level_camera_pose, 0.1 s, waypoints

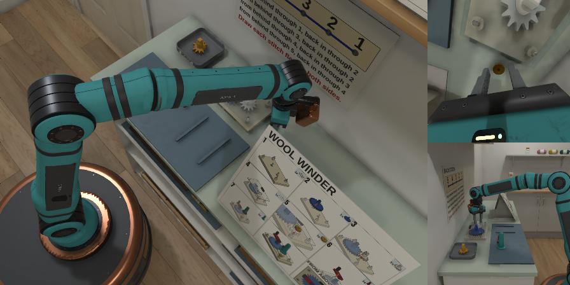R 230 977 554, 0 100 0, 18 0 98, 40. Base. Camera 1001, 4 90 44, 100 -4 0
R557744389500600500518500598040 B500500500

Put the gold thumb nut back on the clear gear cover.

R557746388500600500518500598040
